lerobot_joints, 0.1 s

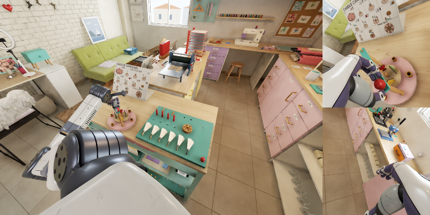R joints 102 40 -82 118 -112 102 -90, 514 -137 423, 0 0 -100, 96 -29 0, 96, tips 15 -12 123, 21 106 124, 4 106 125, -13 107 122, -28 104 102. L joints -41 37 64 112 38 -78 32, 234 683 204, 0 0 -100, -49 -87 0, 28, tips 15 -25 124, 24 -68 125, 7 -69 125, -10 -40 66, -21 -40 58. Torso joints 821. Head 51 42. Camera 103 64 720, 47 58 -67, 77 -63 0
{"right_j1.pos": 101.9, "right_j2.pos": 39.8, "right_j3.pos": -82.0, "right_j4.pos": 118.2, "right_j5.pos": -112.1, "right_j6.pos": 101.8, "right_j7.pos": -89.7, "right_grip.pos": 100, "right_thumb_x.pos": 15.0, "right_thumb_y.pos": -11.9, "right_thumb_z.pos": 123.1, "right_index_x.pos": 21.1, "right_index_y.pos": 105.6, "right_index_z.pos": 124.2, "right_middle_x.pos": 4.0, "right_middle_y.pos": 106.2, "right_middle_z.pos": 125.3, "right_ring_x.pos": -12.5, "right_ring_y.pos": 106.7, "right_ring_z.pos": 121.6, "right_little_x.pos": -28.1, "right_little_y.pos": 104.4, "right_little_z.pos": 102.2, "left_j1.pos": -40.8, "left_j2.pos": 37.3, "left_j3.pos": 64.0, "left_j4.pos": 112.1, "left_j5.pos": 37.8, "left_j6.pos": -78.5, "left_j7.pos": 31.8, "left_grip.pos": 29, "left_thumb_x.pos": 15.0, "left_thumb_y.pos": -25.4, "left_thumb_z.pos": 124.0, "left_index_x.pos": 23.8, "left_index_y.pos": -68.2, "left_index_z.pos": 125.0, "left_middle_x.pos": 6.6, "left_middle_y.pos": -69.0, "left_middle_z.pos": 125.0, "left_ring_x.pos": -9.8, "left_ring_y.pos": -40.5, "left_ring_z.pos": 65.9, "left_little_x.pos": -21.2, "left_little_y.pos": -39.6, "left_little_z.pos": 58.4, "t1.pos": 821.1, "pan.pos": 50.8, "tilt.pos": 42.0}

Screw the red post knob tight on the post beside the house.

{"right_j1.pos": 101.9, "right_j2.pos": 39.8, "right_j3.pos": -81.9, "right_j4.pos": 118.2, "right_j5.pos": -112.1, "right_j6.pos": 101.8, "right_j7.pos": -89.7, "right_grip.pos": 100, "right_thumb_x.pos": 14.9, "right_thumb_y.pos": -11.9, "right_thumb_z.pos": 123.1, "right_index_x.pos": 21.1, "right_index_y.pos": 105.6, "right_index_z.pos": 124.3, "right_middle_x.pos": 3.9, "right_middle_y.pos": 106.2, "right_middle_z.pos": 125.3, "right_ring_x.pos": -12.6, "right_ring_y.pos": 106.7, "right_ring_z.pos": 121.6, "right_little_x.pos": -28.2, "right_little_y.pos": 104.3, "right_little_z.pos": 102.2, "left_j1.pos": -33.9, "left_j2.pos": 40.4, "left_j3.pos": 56.4, "left_j4.pos": 113.1, "left_j5.pos": 21.7, "left_j6.pos": -94.8, "left_j7.pos": 59.4, "left_grip.pos": 29, "left_thumb_x.pos": 15.1, "left_thumb_y.pos": -25.2, "left_thumb_z.pos": 124.0, "left_index_x.pos": 23.7, "left_index_y.pos": -67.8, "left_index_z.pos": 125.0, "left_middle_x.pos": 6.6, "left_middle_y.pos": -69.0, "left_middle_z.pos": 125.0, "left_ring_x.pos": -9.8, "left_ring_y.pos": -40.2, "left_ring_z.pos": 65.4, "left_little_x.pos": -21.2, "left_little_y.pos": -38.6, "left_little_z.pos": 59.3, "t1.pos": 820.8, "pan.pos": 50.7, "tilt.pos": 42.0}
